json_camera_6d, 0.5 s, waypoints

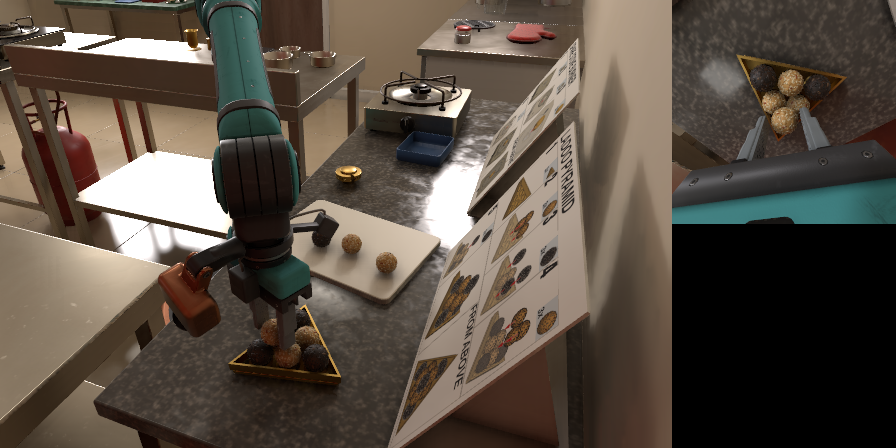R -82 137 671, 2 85 53, 70 37 -61, 44. Camera 528, -2 -85 -53
{"arm": {"position": [-0.082, 0.137, 0.671], "rotation": [0.717, -0.383, 0.583, 0.697, 0.371, -0.613], "gripper": 0.044}}

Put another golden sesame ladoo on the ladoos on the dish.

{"arm": {"position": [-0.082, 0.108, 0.653], "rotation": [0.717, -0.383, 0.583, 0.697, 0.371, -0.613], "gripper": 0.044}}
